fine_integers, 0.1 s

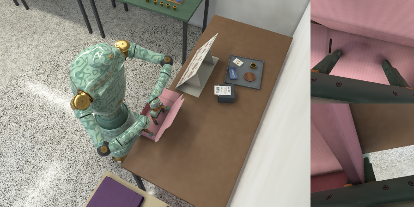R 383 -128 22, -29 -1 -96, 4 -100 0, 10. L 457 41 16, 16 0 -99, 2 -100 0, 100. Base. Camera 984 -718 1715, -31 42 -85, 87 48 -7
38306,-12826,2168,30984,657,-4645,985,45672,4106,1599,-31300,-351,-2450,10017,0,0,0

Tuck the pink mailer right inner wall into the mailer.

38037,-12640,595,30918,609,-5505,765,45440,4165,148,-31304,-538,-2176,10029,10,8,3
